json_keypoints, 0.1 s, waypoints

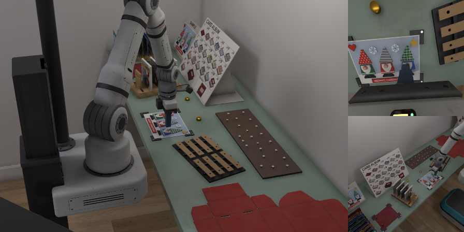R 347 314 38, 1 0 -100, 0 -100 0, 0. Base. Camera -108 -1360 1035, 24 84 -48, 96 -28 0
{"arm": {"points": [346.3, 313.7, 158.1, 347.2, 323.9, 38.1, 347.1, 303.9, 38.1]}, "base": [0.0, 0.0, 0.000]}

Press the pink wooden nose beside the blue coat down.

{"arm": {"points": [353.5, 331.5, 216.0, 354.4, 363.2, 96.3, 353.9, 301.9, 95.7]}, "base": [0.3, 0.1, 0.000]}
